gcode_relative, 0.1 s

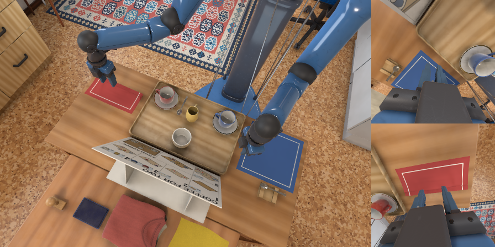R 475 -543 95, 0 7 -100, 1 -100 -7, 43. L 527 94 109, 0 -1 -100, -84 -54 1, 16. Base. Camera 891 -58 926, -41 -11 -91, -40 91 7

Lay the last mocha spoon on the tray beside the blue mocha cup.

T2 G91 G1 X6.7 Y16.5 Z-1.6 A0.1 B-0.1 C-3.6 S16.2
